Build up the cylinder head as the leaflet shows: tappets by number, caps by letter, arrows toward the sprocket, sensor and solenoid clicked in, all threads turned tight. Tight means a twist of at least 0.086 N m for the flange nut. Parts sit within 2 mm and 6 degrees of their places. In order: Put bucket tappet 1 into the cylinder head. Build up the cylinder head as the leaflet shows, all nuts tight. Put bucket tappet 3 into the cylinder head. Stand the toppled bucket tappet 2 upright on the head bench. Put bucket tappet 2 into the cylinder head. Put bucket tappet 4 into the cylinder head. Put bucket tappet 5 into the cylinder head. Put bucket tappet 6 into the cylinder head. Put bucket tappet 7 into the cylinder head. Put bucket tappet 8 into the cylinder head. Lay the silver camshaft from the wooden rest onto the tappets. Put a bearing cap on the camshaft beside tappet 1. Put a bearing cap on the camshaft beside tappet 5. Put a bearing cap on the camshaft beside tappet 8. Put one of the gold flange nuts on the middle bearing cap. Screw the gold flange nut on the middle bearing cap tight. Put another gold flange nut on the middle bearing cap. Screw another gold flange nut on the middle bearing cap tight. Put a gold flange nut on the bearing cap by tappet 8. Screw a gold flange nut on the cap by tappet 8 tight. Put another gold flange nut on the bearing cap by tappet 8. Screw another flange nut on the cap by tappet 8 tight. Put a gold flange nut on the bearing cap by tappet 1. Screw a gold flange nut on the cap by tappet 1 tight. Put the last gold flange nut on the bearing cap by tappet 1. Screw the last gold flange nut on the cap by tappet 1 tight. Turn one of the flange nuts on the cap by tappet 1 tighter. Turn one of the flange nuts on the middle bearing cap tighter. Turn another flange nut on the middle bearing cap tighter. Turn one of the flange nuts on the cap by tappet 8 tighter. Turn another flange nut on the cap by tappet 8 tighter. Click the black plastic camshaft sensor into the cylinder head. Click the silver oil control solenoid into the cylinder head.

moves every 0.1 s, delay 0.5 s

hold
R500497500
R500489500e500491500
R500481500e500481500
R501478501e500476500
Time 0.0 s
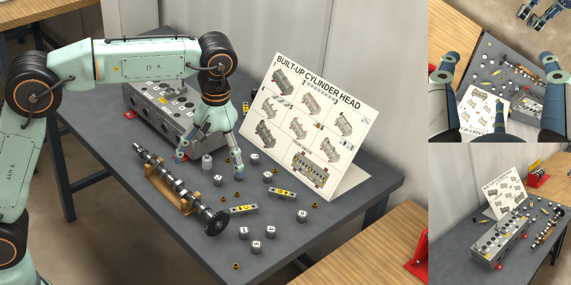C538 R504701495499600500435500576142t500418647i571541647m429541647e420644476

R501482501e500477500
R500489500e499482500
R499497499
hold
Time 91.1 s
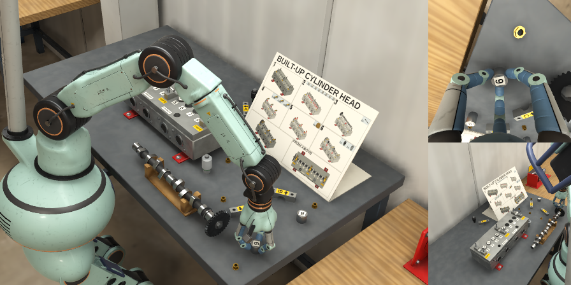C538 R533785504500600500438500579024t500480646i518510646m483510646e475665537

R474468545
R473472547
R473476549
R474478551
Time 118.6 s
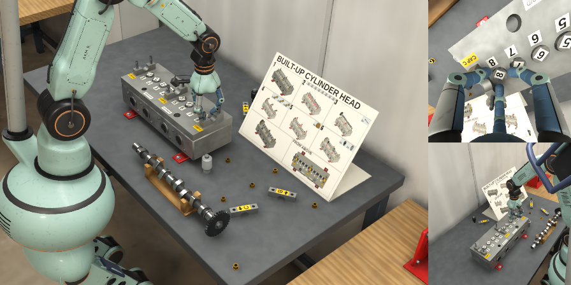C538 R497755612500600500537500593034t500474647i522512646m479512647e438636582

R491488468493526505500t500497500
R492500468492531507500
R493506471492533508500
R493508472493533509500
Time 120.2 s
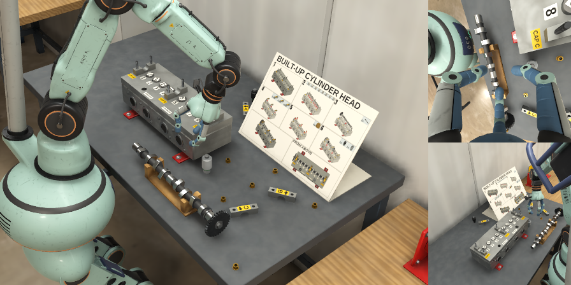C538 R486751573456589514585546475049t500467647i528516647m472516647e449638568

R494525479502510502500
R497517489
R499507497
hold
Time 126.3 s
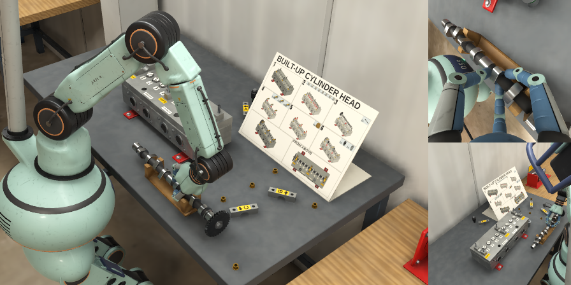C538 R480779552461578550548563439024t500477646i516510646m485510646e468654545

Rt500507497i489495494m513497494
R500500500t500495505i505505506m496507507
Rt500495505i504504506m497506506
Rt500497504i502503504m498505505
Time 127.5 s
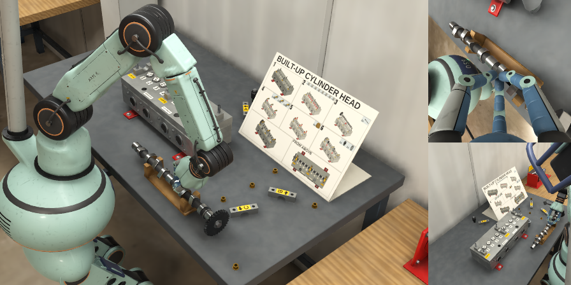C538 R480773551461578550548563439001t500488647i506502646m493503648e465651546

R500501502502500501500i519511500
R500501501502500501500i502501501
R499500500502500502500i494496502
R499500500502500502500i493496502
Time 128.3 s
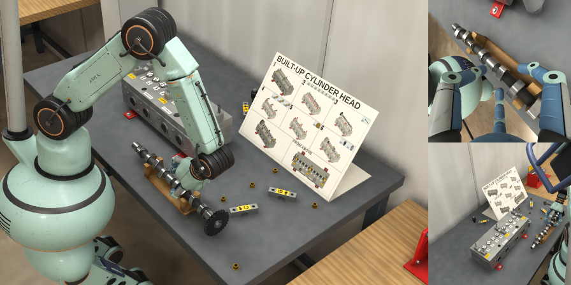C538 R479774552459575553546567441057t500465647i535520646m470517647e467653545

R500501500501500501500
R500501501501500501500
R500500501501500501500
hold
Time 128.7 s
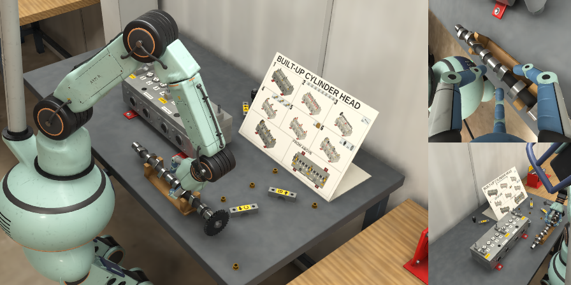C538 R479774552457572555544569443054t500465647i531518647m470517647e468654544

hold
R500508499
R501515499
R501516499
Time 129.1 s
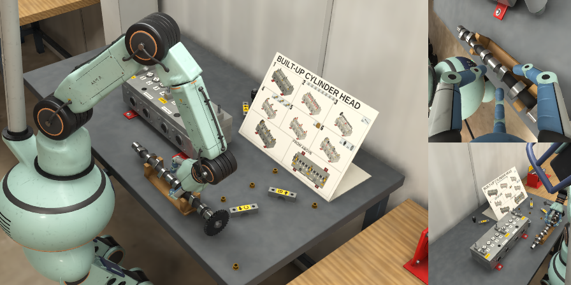C538 R479774552456571555543571444054t500465647i531518647m470517647e469655543

R500513500
R500507500
hold
hold
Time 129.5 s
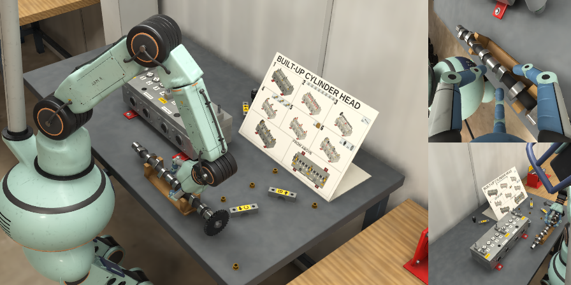C538 R479777552456571556543571444054t500465647i531518647m470517647e471658542

Rt500506500i495497500m505497500
hold
Rt500506500
R500500500t500500499i495497500m505497500
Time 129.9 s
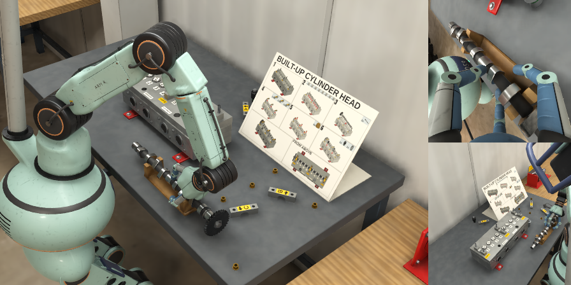C538 R479781552456571556543571444054t500465647i531518647m470517647e473660541

Rt500500499i495497500m505497500
Ri495497500m505497500
Ri495497500m505497500
Ri495497500m505497500
Ri495497500m505497500
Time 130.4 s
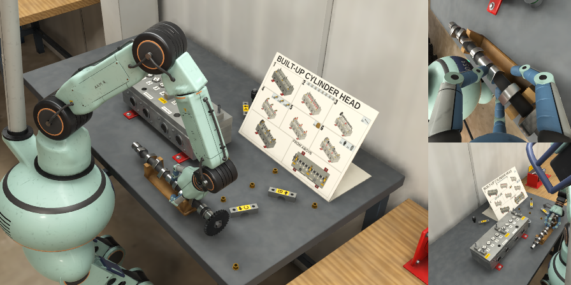C538 R479780552456571556543571444044t500469647i526515647m475515647e473660541

Ri495497500m505497500
Ri495497500m505497500
Ri495497500m505497500
Ri498499499m502499499
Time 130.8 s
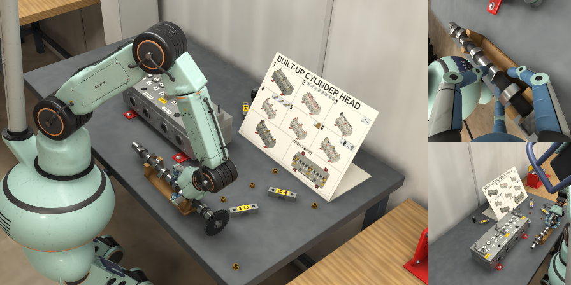C538 R479781552456571556543571444036t500468647i520512647m480512647e473660541

Rt500513496i484491491m516491490
Rt500509498i490494494m510494494
hold
Rt500508498i490494495m509493495
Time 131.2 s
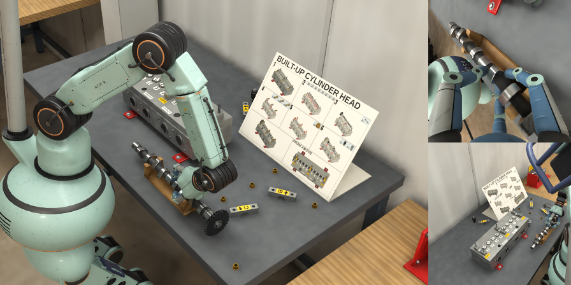C538 R480781552456571556543571444029t500468647i516509647m485509647e473660541

Rt500509497i489493494m510492494
Rt500510496i488492493m511492493
Rt500511497i487492493m512491493
Rt500512496i486491492m513491492
Ri485490491m514490491
Rt500513495i484490490m515489490
Rt500514495i483489490m516489490
Rt500515494i482489489m517488489
Rt500516494i481488488m518488488
Rm519487488
Rt500517494i480487487m520486487
Rt500518493i479486486m520486486
Rt500519492i478486485m521485485
Rt500520492i477485484m522485484
Rt500521491i476485483m523484483
Ri475484482m524484482
Rt500522490i475484481m524483481
Rt500523490i474483480m525483481
Rt500524489i473483479m526482479
Ri472482478m527482479
Rt500525488i471482477m527481478
Rt500526488i471481476m528481477
Rt500527487i470481475m529480476
Ri469480474m530480475
Rt500528486i469480473m530479474
Rt500529486i468480472m531479473
Rt500530485i467479471m532479472
Rt500530484i467479470m532478471
R500499500t500531484i466478469m533478470
R500497500
R500494500
R500492500
R500489499i465478468m535478468
R500486499
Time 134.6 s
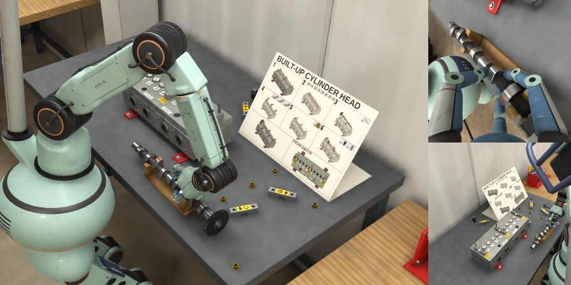C538 R479781552456571555543571444022t500472645i513508646m489507646e473660541

R500485499
R501484498
hold
hold
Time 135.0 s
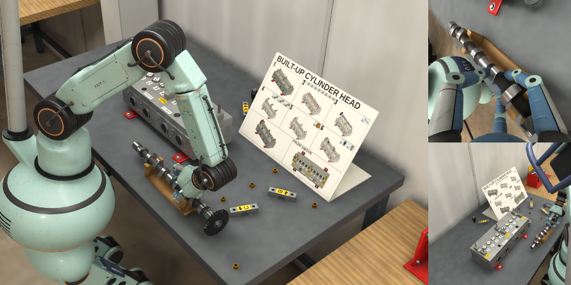C538 R479779552457571555543570444022t500474645i513510646m489509646e471658542

hold
hold
hold
R501492499501500500500
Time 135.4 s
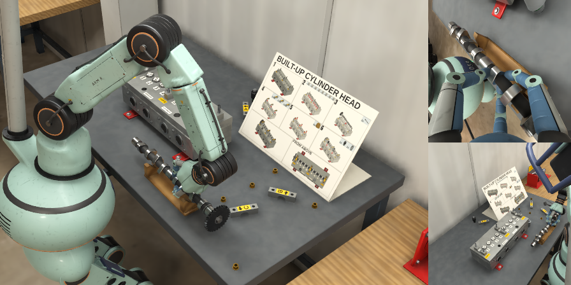C538 R480775552457571555544570443022t500475645i513510646m489510646e469656543

R501488500
R502483501
R503479503
R506474506501498500500
R509470510501496500500
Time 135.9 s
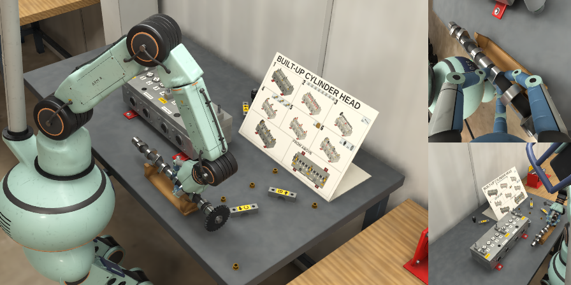C538 R480775552457571555543570444022t500475645i513510646m489510646e469655543

R513468514501494501500
R516469517501492501500
R517471520501490500500
R518473522501487500500
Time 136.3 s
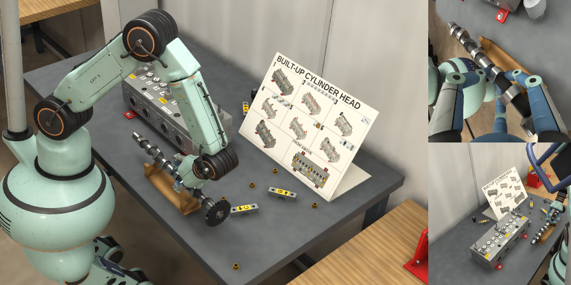C538 R481769553457571555544570444022t500475645i512511646m489510646e465651546

R518476524501485500500
R516480523501484500500
R515482522501484500500
R514484522501483501500
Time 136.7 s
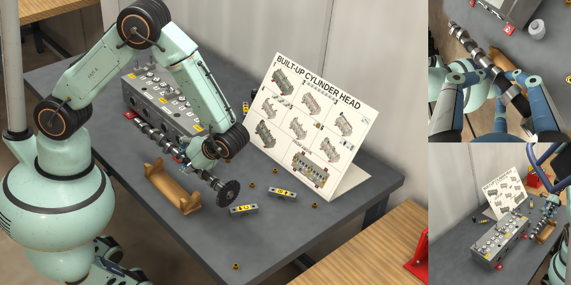C538 R486757560451571550549570449022t500475645i512511646m489510646e463648553

R512486521501483501500
R511487521501483500500
R509487520501483500500
R508488519501484501500
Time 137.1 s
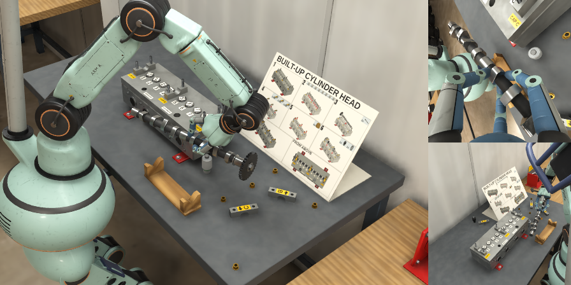C538 R493748570441571538561570462022t500475645i513511646m489510646e464649562

R507489518501483501500
R507490518501483500500
R506490518501483500500
R505490518501483501500
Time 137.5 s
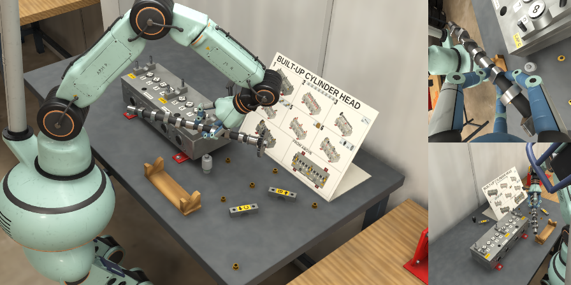C538 R499744579433571521568570480022t500475645i513511646m489510646e467652569

R504490518501483501500
R503491517501483501500
R502491517500483500500
R502492517500483500500
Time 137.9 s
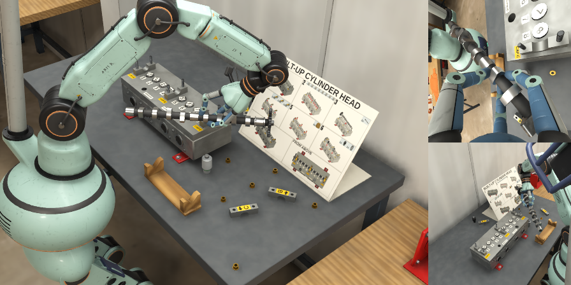C538 R501741586430571503571570499022t500475645i513511646m489511646e469655577

R501491517501483501500
R500491516501483501500
R500492516500483500500
R499493517500483501500
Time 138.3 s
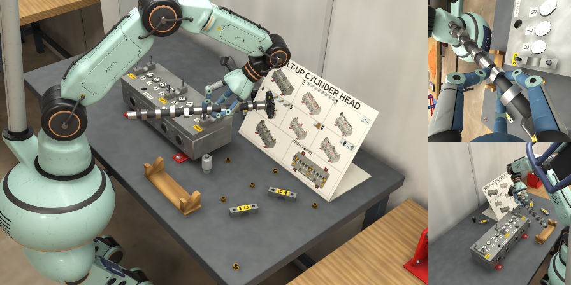C538 R503738595432571483568570520022t500475645i513511646m489510646e469657584

R498492517500483501500
R497492516500483501500
R496492515500483501500
R496493516500483500500
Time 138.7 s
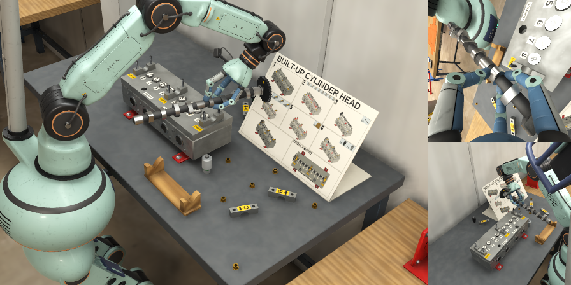C538 R504736600437571469561570536022t500475645i513511646m489510646e467658591

R496493516500483500500
R495493516500483501500
R494493516500483501500
R493493516500483501500
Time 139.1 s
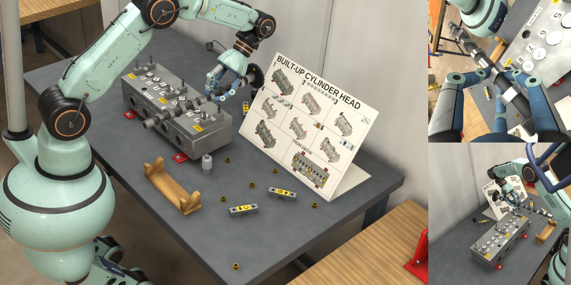C538 R503735608449571452548570553022t500475645i513511646m489511646e464658598

R493493515500483500500
R492493516500483500500
R491493517499483501500
R490493516499483501500
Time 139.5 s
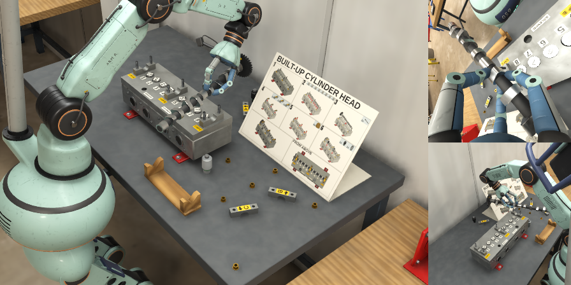C538 R501734614462571441533570563022t500475645i513511646m489511646e459657603

R489494516499483501500
R488494516500483501500
R487494517500483500500
R486494516500483500500
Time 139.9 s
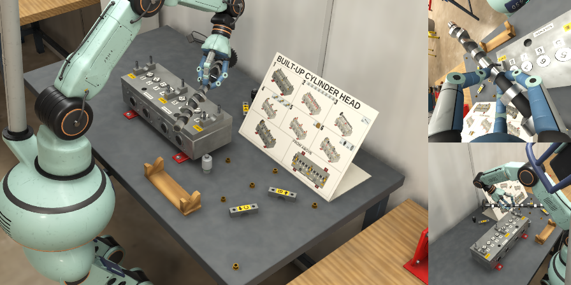C538 R498733620478571434516570570022t500475645i513511646m489511646e453655607

R485494517499483501500
R484494517499483500500
R482495518500483500500
R480495518500483501500
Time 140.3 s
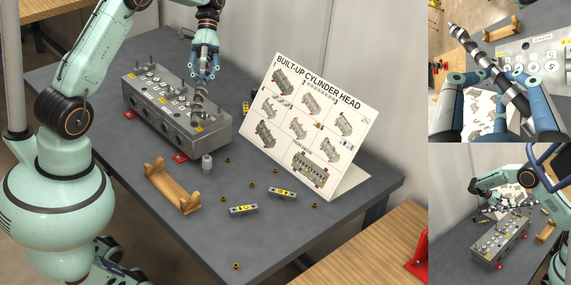C538 R494732627496571430496570571022t500475645i513511646m489511646e446651609

R478496519499483501500
R476496519499484500500
R474498520500486500500
R474501519500488500500
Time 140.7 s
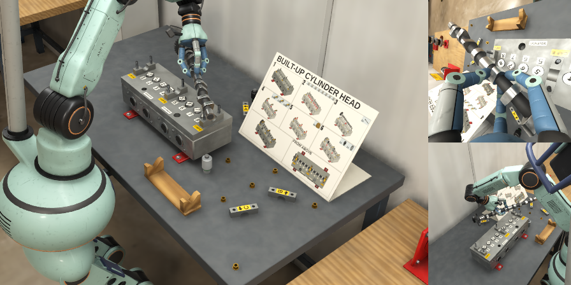C538 R489732634514571431477570568022t500475645i513511647m489511646e438648610

R476505518500491500500
R478508516499493500500
R482512512499496500500
R487515508500498500500
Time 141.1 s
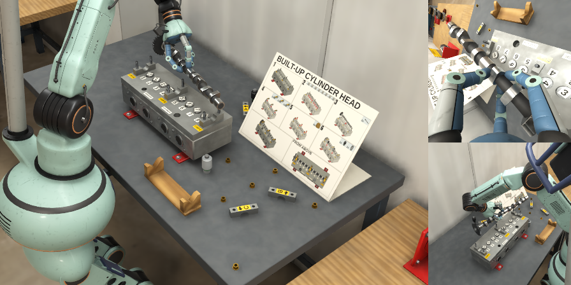C538 R479732642531571437460570559022t500475645i513511646m489511646e431645611

R492517505
R495516503
R497513502
R498510501
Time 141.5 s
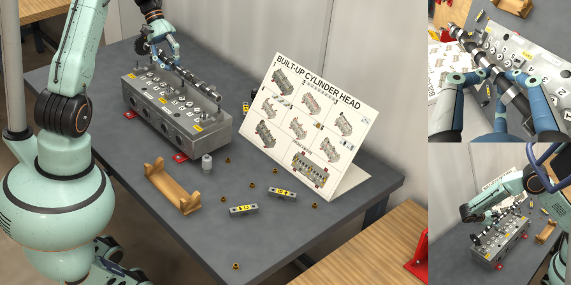C538 R469738650539571441452570553022t500475645i513511647m489511646e427647615

R499506500
R499503500
hold
hold
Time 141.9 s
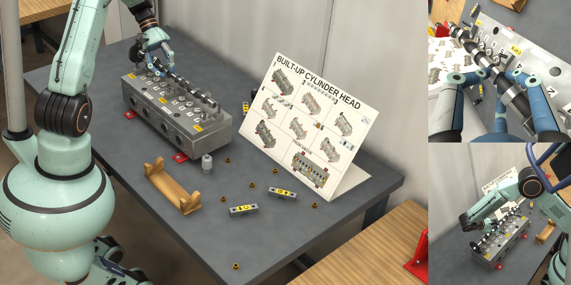C538 R467746652539571442451570553022t500475645i513511647m489511646e427650619

hold
R499499500
R500503500500500499500
R500504500
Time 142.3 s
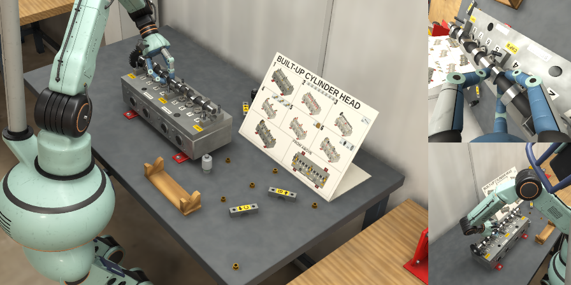C538 R467750652539571442452570553022t500475645i513511647m489511646e427652621

R499502500
R498502500
R498502500
R499500501
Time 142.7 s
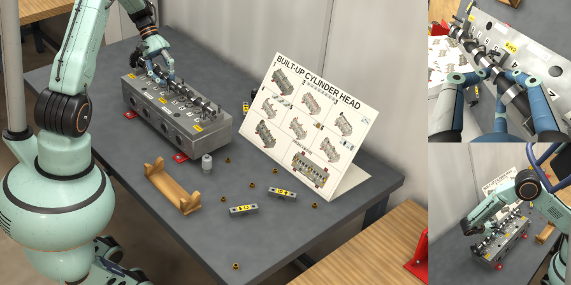C538 R467752652539572442452569553022t500475645i513511647m489511646e428652621

R499498501500500500500
hold
hold
R500501499t500515494i480486487m520487487
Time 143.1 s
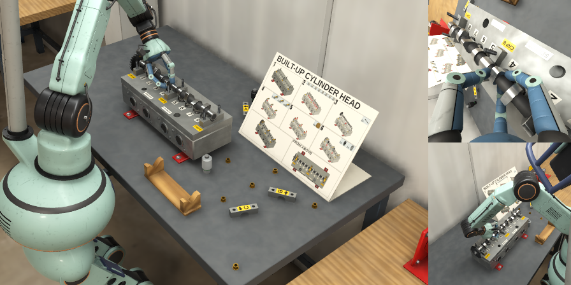C538 R467755651539572442452570553022t500475645i513511647m489510646e428653622

Rt500501500i499500500m501500500
Rt500498500i502502500m498502500
Rt500497499i503503500m497503500
Rt500494499i510505499m489506500
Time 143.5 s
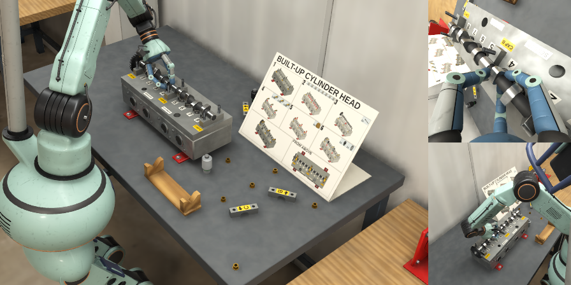C538 R467755652539572443452569554022t500475645i513511646m489510646e428653622

R500501499500500500500t500492501i512504499m486507501
Rt500496501i510503499m484507501
Rt500502501i504500500m486507502
Rt500506500m496501500
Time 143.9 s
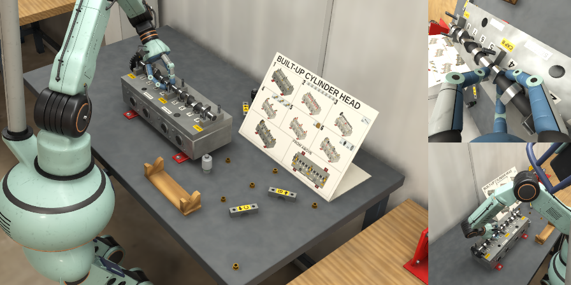C538 R467755652540572443452569554027t500472646i516513647m487510646e428653623

Rm499501501
hold
hold
Rm500502501
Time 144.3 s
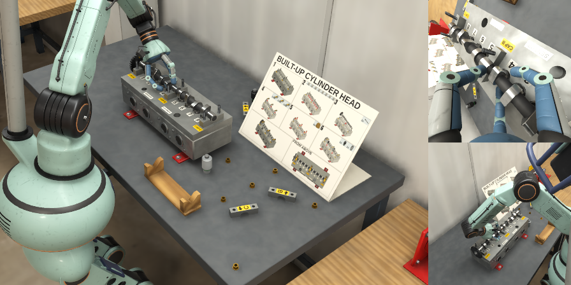C538 R467755651540572443452569554047t500466646i526516646m474514646e428653623

R500494500
R500483500m501502501
R503470501500501500500t500486500i511506500m490506500
R508459503501502500500t500475501i521512500m480511500
R517464507503510501500t500469501i527515500m474514500
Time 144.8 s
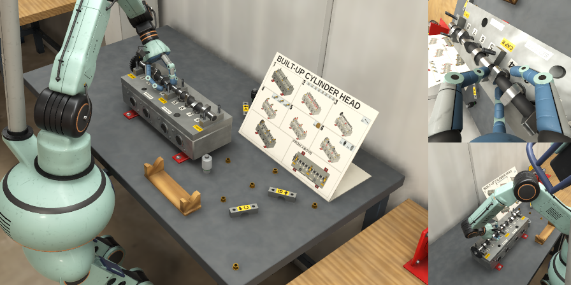C538 R467755651540572443452569554043t500471646i525515646m474514646e428653623

R528485510505523503500t500478500
R535501512507531504500
R533509510509532503500
R529512507510532501500
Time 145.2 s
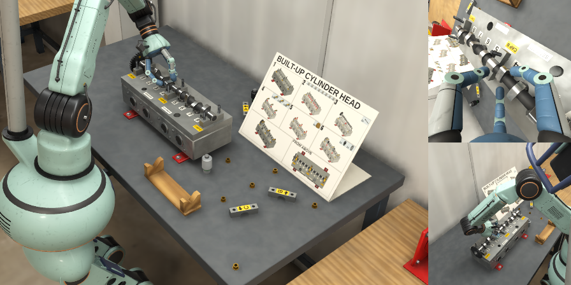C538 R468745652539572443452569554053t500465646i529517647m470518647e427649617

R527513505510533500500
R527514505509533499500
R526514504509533497500
R524515503510533496500
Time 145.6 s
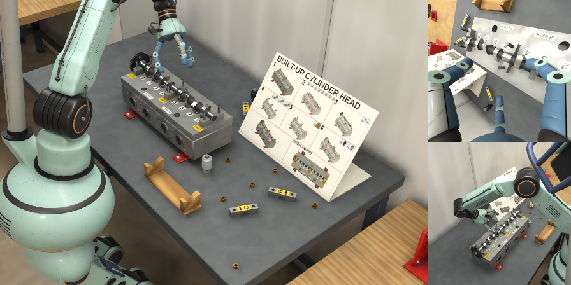C538 R479740656514579440473561574105t500439647i553530647m448530647e439657621

R524515503509532495500
R524516502508532495500
R524518502508533494500
R525518501507533492500
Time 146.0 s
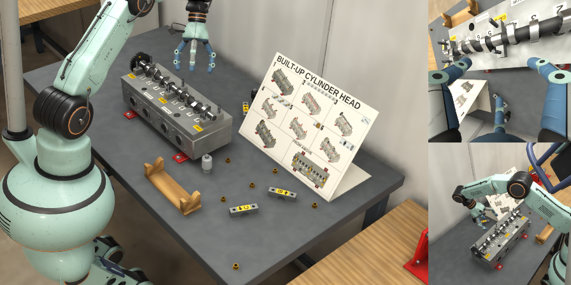C538 R490746659487586452515550585107t500438647i553531647m447531647e452666621

R525518501506532491500
R526521501505533491500
R527523501504533491500
R530527500502532490500
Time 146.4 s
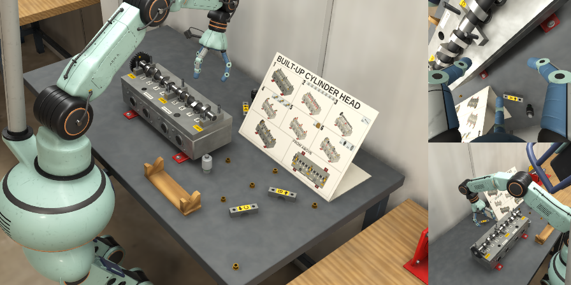C538 R500753661474593473559537572107t500438647i553531647m447531647e460670617

R532531499501529490500
R528531500501521493500
R520525500500510497500
R511517499
